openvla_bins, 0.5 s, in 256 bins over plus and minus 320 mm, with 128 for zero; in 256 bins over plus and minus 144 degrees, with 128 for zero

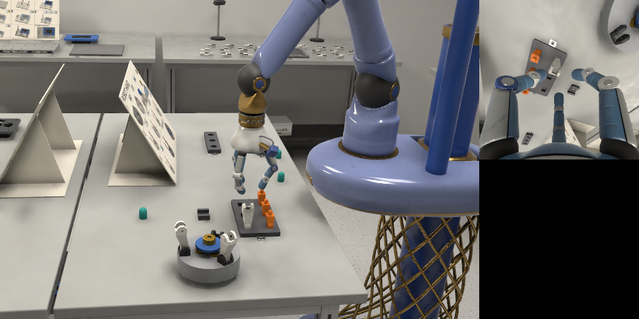R 21 57 1335, -4 92 39, -100 -2 -5, 47, tips 0 -32 147, 27 16 147, -27 15 146. Base. Camera 1526, 4 -92 -39

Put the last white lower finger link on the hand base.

129 141 144 127 145 135 83 128 128 128 128 128 128 128 128 128 128 128 128
